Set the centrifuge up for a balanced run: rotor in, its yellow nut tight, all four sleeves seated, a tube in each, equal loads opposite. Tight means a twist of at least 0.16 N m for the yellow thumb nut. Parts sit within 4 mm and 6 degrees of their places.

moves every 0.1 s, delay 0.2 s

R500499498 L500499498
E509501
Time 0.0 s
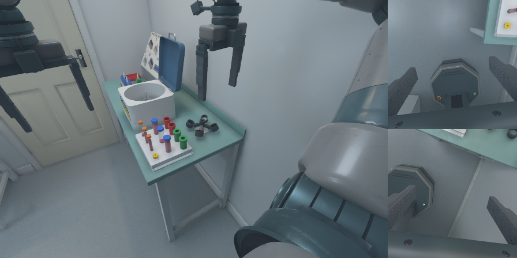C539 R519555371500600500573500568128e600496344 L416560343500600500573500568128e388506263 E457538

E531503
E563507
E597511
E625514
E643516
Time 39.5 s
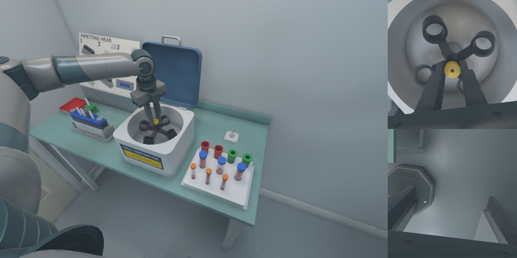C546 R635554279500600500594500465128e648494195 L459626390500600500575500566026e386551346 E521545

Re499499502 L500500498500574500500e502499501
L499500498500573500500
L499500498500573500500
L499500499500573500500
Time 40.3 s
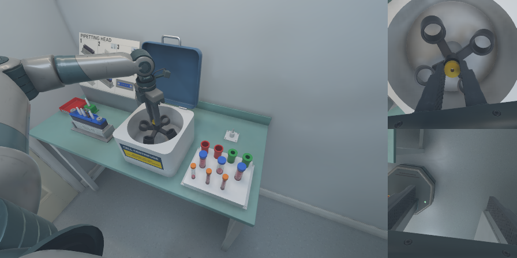C546 R635553279500600500594500465128e647494195 L459626389500600500563500422026e386551346 E521545

L500500499500574500500
L500500499500573500500
L500500499500573500500
Re500500502 L500500499500573500500e501499501
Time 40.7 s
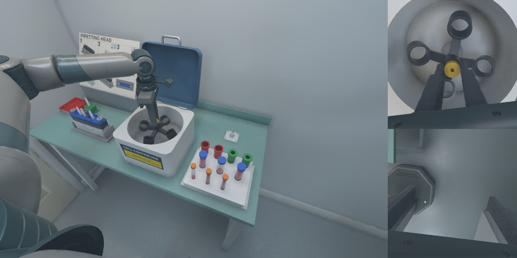C546 R635553279500600500594500465128e647494195 L459626390500600500487500401026e386550346 E521545

L500500499500574500500
L500500499500574500500
L500500498500574500500
Re500499503 L500500498500574499500e500499500
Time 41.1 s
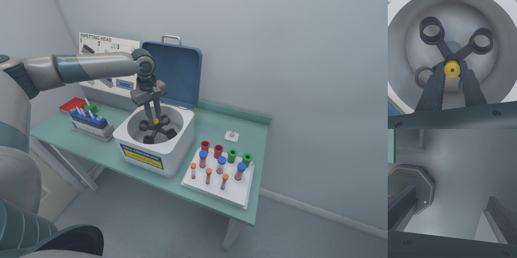C546 R635553279500600500594500465128e647494195 L459626390500600500420499440026e386550346 E521545

L499500498500574499500
L499500498500573500500
L499500498500559500500
L499500498500538500500
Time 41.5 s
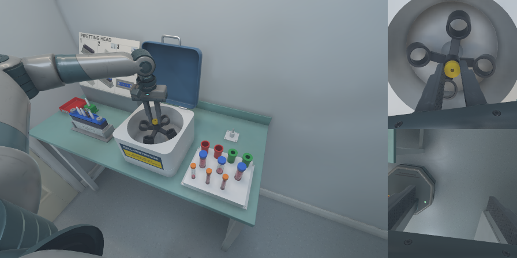C546 R635553279500600500594500465128e647494194 L459626390500600500401500517026e386550346 E521545

hold
hold
hold
hold
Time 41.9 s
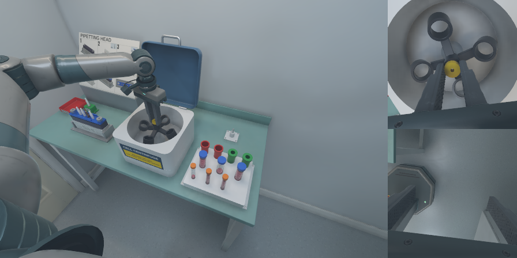C546 R635553279500600500594500465128e647494194 L459626390500600500417500556026e386550346 E521545

L499499499
hold
hold
hold
L499499499500500500500
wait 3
L499499499500500500511
hold
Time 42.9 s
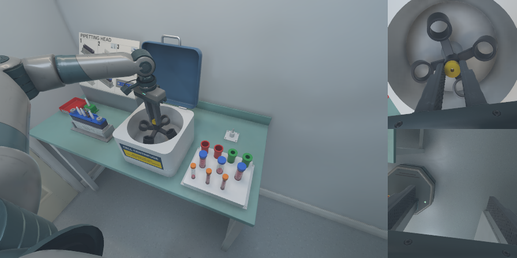C546 R635553279500600500594500465128e647494194 L459626390500600501418499557026e386550346 E521545

hold
hold
L500498499500499500500
L500498499500484500500
L500498499500462499500
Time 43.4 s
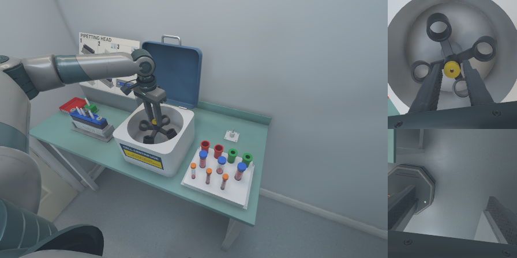C546 R635553279500600500594500465128e647494195 L459626390500600500418499557037e386550346 E521545

L499499499500442499500
L499499499500432499500e501501502
L499499498500428500500
L500499499500427500500
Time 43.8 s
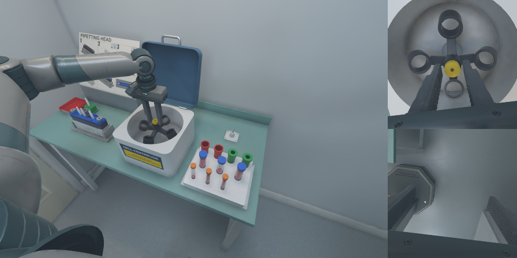C546 R635553279500600500594500465128e647494195 L459625390500600500402500520037e386551346 E521545

L500499499500427500500e502500502
L500500499500427500500
L499499499500426500500
L499499499500426500500e501499502
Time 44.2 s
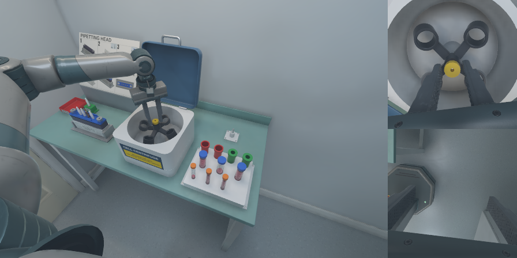C546 R635553279500600500594500465128e647494195 L459626390500600500417500444037e386551346 E521545

L499499499500426500500
L500499499500427500500
L500499499500427500500e502500502
L500499499500427500500
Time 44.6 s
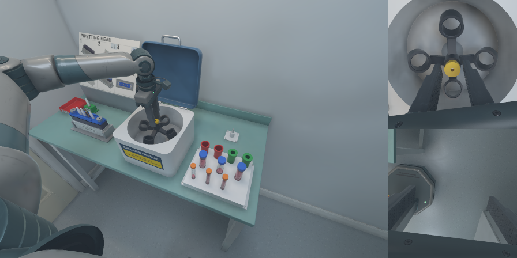C546 R635553279500600500594500465128e647494195 L459626390500600500483500401037e386551346 E521545

L499499499500426500500
L499499499500426500500e501501501
L499500499500426500500
L500499499501427500500e501498502
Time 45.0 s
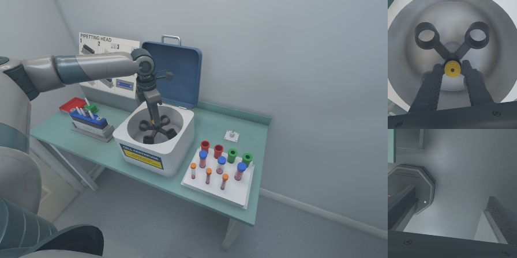C546 R635553279500600500594500465128e647494195 L459625390500600500559500420037e386551346 E521545

L500499499501427500500
L500499499501427500500
L500499499500426499500
L499499499500426499500e501501501
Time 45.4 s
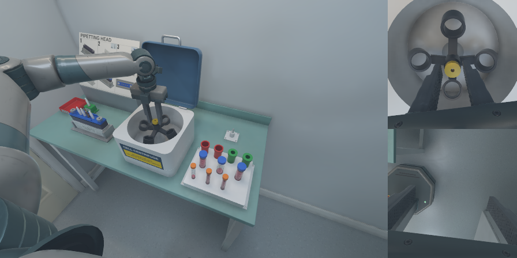C546 R635553279500600500594500465128e647494195 L459625390499600501599501487037e386551346 E521545

L499499499500426499500
L499499499500426500500
L500499499500427500500e502499502
L500499499500427500500
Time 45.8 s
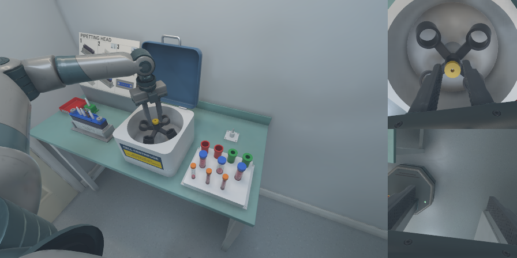C546 R635553279500600500594500465128e647494195 L459625390500600500571500570037e386551346 E521545

L500499499501443500500
L500499499501464500500
hold
L499499499500495499486
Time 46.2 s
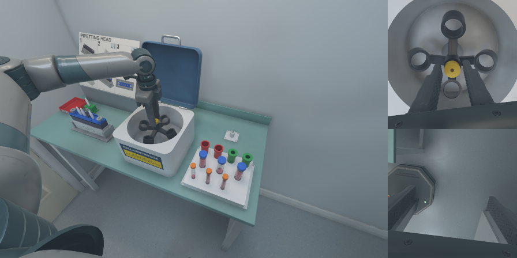C546 R635553279500600500594500465128e647494195 L459625390499600500516500599037e386551346 E521545

hold
hold
L499499499500500500500
L499499499500501500494
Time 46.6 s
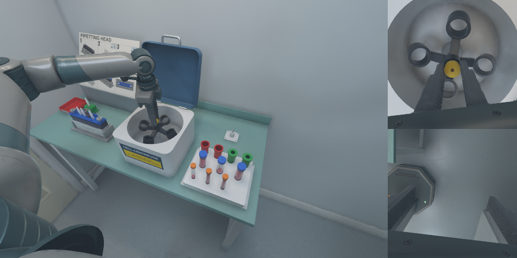C546 R635553279500600500594500465128e647494195 L459625390500600500508500600027e386551346 E521545

L499499499500516500500
L499500499500538500500e502498502
L499500499500557501500
L499500499500568501500
L499500499500572501500
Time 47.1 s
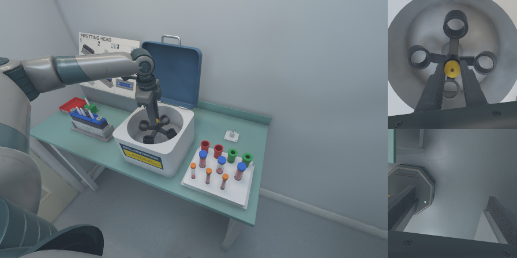C546 R635553279500600500594500465128e647494195 L459625389500600500522500598027e386551346 E521545

L499500499500573500500e502499502
L499500499500573500500
L499500499500573501500
L499500499500574501500
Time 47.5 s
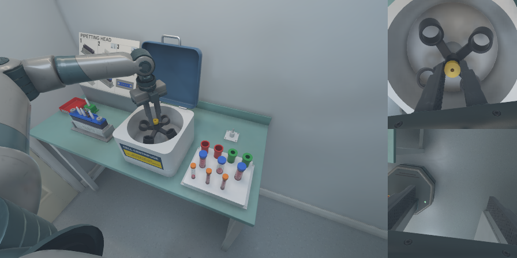C546 R635553279500600500594500465128e647494195 L459625390500600501583500556027e386551346 E521545

L499500499500574501500e502499503
L499500499500574501500
L499500499500574501500
L499500499500573501500
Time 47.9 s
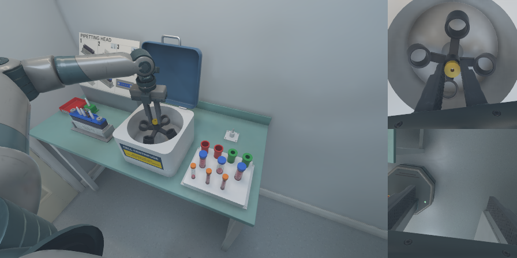C546 R635553279500600500594500465128e647494195 L459626390500600501598500479027e385551346 E521545

L499500499500573501500e502500502
L499500499500573501500
L499500499500574500500
L499500499500574500500e501499502
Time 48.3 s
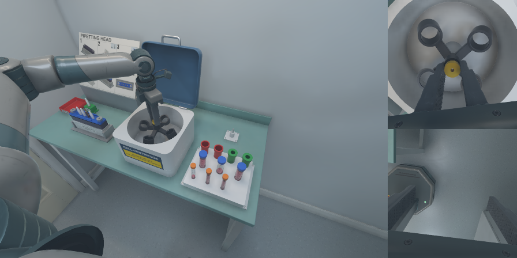C546 R635553279500600500594500465128e647494195 L459626389500600500553500415027e385551346 E521545

L499500499500574500500
L499500499500574500500
L499500499500574501500
L499500499500574500500e502500502
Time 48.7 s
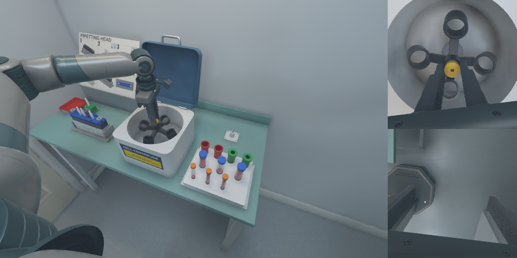C546 R635553279500600500594500465128e647494195 L459626389500600500475500403027e385551346 E521545

L499500499500573500500
L499500499500573500500
L499500499500573500500e502499502
L499500499500574500500
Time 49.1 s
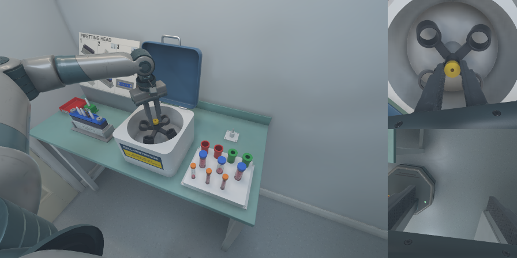C546 R635553279500600500594500465128e647494195 L459626390500600500413500451027e386551346 E521545

L499500499500573500500
L499500499500558500500
L499500499500536500500
hold
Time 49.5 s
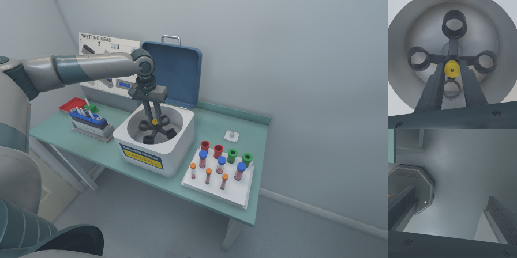C546 R635553279500600500594500465128e647494195 L459626390500600500404500528027e386551346 E521545

hold
hold
hold
L499500499500500500510
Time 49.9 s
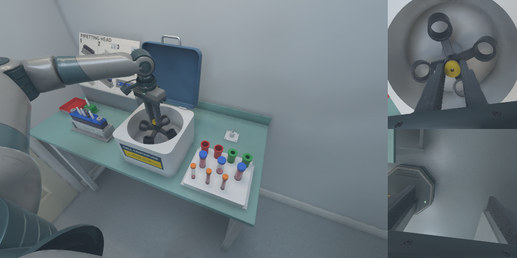C546 R635553279500600500594500465128e647494195 L459626390500600500418500557027e386551346 E521545

hold
hold
hold
L500498499500493500500
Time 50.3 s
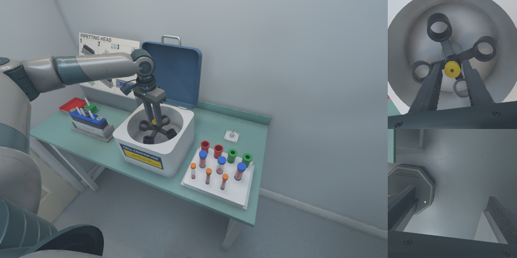C546 R635553279500600500594500465128e647494195 L459626389500600500418500557037e386551346 E521545

L500498499500473500500e502497502
L500499499500451500500
L500499499500436500500
L500500499500429500500e502500502
